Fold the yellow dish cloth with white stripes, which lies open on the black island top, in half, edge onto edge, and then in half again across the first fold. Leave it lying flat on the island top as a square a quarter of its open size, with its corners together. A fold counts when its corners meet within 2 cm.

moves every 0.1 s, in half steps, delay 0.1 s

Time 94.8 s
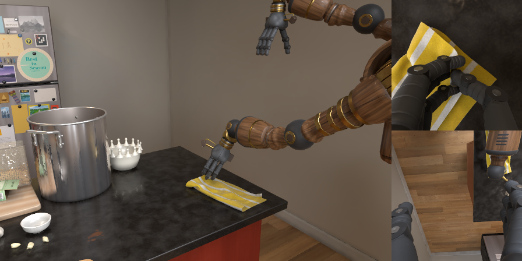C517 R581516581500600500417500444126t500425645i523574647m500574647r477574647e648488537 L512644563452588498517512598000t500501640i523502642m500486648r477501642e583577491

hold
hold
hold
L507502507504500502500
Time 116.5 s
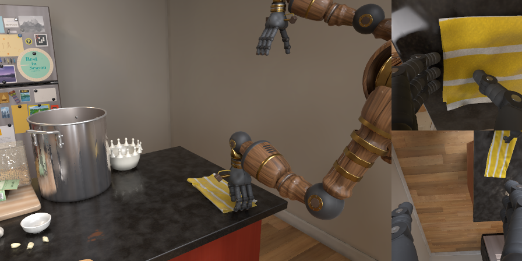C517 R581516581500600500417500444126t500425645i523574647m500574647r477574647e648488537 L537647510499600502466497594047t500533645i523469647m500469646r477469646e585608440

Lt500499500
L500506502t500495499i500502500m500501500r500501500
L500506504t500491498i500504500m500504500r500504500
L499506506502500500500t500485496i500508499m500508499r500508499
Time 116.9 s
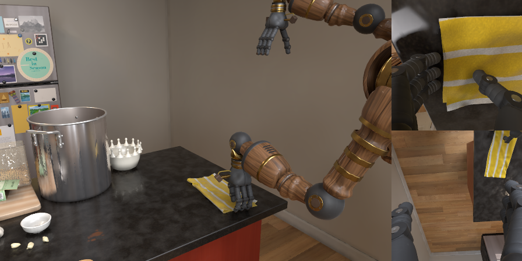C517 R581516581500600500417500444126t500425645i523574647m500574647r477574647e648488537 L537648510499600502466498594045t500531645i523469646m500469646r477469646e585608440

L497506506t500485496i500510499m500509499r500509499
L497504508t500484495i500512498m500510498r500511498
L497504508t500485495i500512498m500511498r500511498
L497502508504500500500i500510498m500509498r500510498
